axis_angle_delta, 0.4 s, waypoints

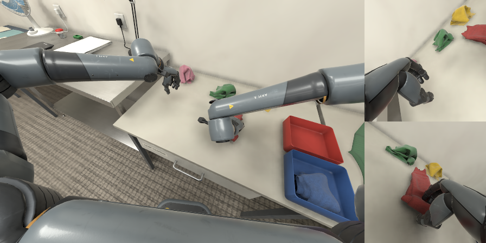R 469 -174 822, 15 -14 -98, 72 -66 20, 39, tips 17 20 123, 26 77 125, 6 75 124, -15 75 121. L 617 112 935, 0 0 -100, -85 53 0, 34, tips 17 -22 124, 26 -72 125, 6 -72 125, -15 -73 121. Base. Head 6 52. Camera 124 8 1314, 61 6 -79, 10 -99 0

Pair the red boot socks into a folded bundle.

right position: 0.0 0.0 -0.3; rotation: -0.93 0.35 0.14 0.2; gripper: 0.0; thumb: 0.2 2.9 -0.7; index: -0.1 -1.6 -0.3; middle: 0.0 -0.9 -0.2; ring: 0.0 -0.6 0.0
left position: 0.0 0.0 0.0; gripper: 3.4; thumb: 0.0 0.0 0.0; index: 0.0 0.0 0.0; middle: 0.0 0.0 0.0; ring: 0.0 0.0 0.0
base: 0.0 0.0 0.0
head: -0.1 0.0
